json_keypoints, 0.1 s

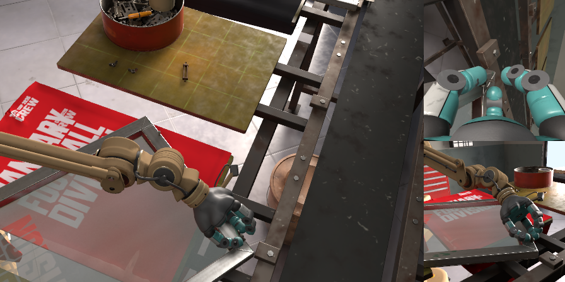R 823 -497 58, 55 -64 -53, -25 -73 63, 23, tips 0 -22 120, 19 11 119, -19 11 119. Camera 542 -850 1001, 27 52 -81, 92 -39 6
{"arm": {"points": [757.2, -419.8, 121.7, 828.6, -481.4, 44.4, 817.8, -512.9, 71.4], "thumb": [0.0, -22.1, 119.6], "index": [18.5, 10.7, 119.3], "middle": [-19.0, 11.0, 119.3]}}

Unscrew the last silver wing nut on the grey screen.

{"arm": {"points": [757.2, -419.0, 119.0, 828.2, -484.4, 45.7, 819.6, -508.8, 66.8], "thumb": [0.0, -17.1, 119.6], "index": [13.5, 7.7, 122.3], "middle": [-14.5, 8.5, 122.4]}}
